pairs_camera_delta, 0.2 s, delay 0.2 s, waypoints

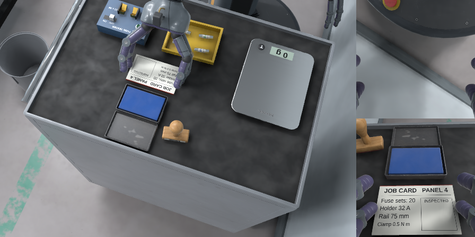R -61 -115 927, -25 89 38, -95 -30 8, 117, tips 22 -68 176, 22 68 176, -22 70 175, -22 -68 176. L 651 -490 1687, 0 43 90, -24 -88 42, 151, tips 22 87 176, 22 -87 176, -22 -87 176, -22 87 176. Camera 1821, 3 -35 -94

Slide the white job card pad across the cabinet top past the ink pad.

R: position x=-50 y=-14 z=+8 rotation rx=-0.3 ry=-1.1 rz=-2.3 grip=+1 thumb thumb_x=+0 thumb_y=+0 thumb_z=+0 index index_x=+0 index_y=+0 index_z=+0 middle middle_x=+0 middle_y=-3 middle_z=+1 ring ring_x=+0 ring_y=+9 ring_z=+1 | L: position x=+0 y=+0 z=-1 rotation rx=+0.1 ry=+0.1 rz=+0.0
